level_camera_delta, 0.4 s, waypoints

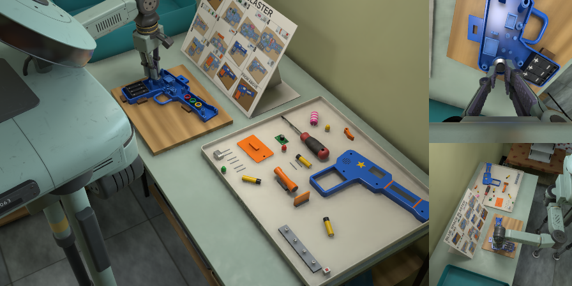R -214 941 1263, 0 100 0, -54 0 -84, 16. Base. Camera 1004, -2 71 71, 100 3 0

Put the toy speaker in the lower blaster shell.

R501502501500500500491
